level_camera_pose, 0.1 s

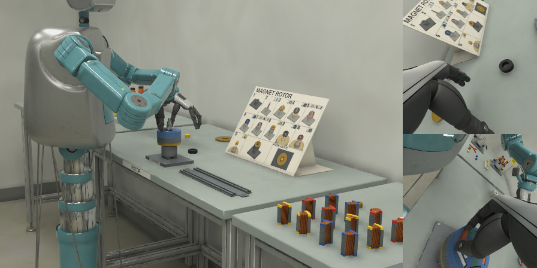R -151 415 2175, 2 100 1, -26 0 97, 13, tips 16 26 124, 16 62 126, 7 45 63. L -68 460 2436, 0 100 0, -95 0 32, 96, tips 15 11 123, 21 -105 124, 4 -106 125. Base. Camera 551, 0 20 98, 100 -1 0
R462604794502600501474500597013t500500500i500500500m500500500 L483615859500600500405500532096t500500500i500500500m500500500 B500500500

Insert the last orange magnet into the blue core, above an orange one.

R462604794502600501474500597011t500499500i500501500 L491617865500600500405500530086t500491501i499507501m500505500
